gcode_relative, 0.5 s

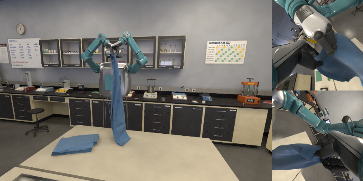R 348 110 884, 24 15 -96, -27 96 8, 1, tips 15 36 125, 22 52 126, 5 53 127. L 407 127 885, 14 -4 -99, -27 96 -8, 1, tips 14 -34 124, 23 -49 125, 8 -51 127. Base. Camera 1595 531 778, -97 -16 -18, -16 99 1

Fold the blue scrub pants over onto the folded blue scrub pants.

T1 G91 G1 X6.6 Y-19.3 Z6.9 A-0.2 B-0.3 C3.7 S0.0
T2 G91 G1 X4.1 Y-14.0 Z7.6 A-0.2 B0.5 C3.9 S0.0
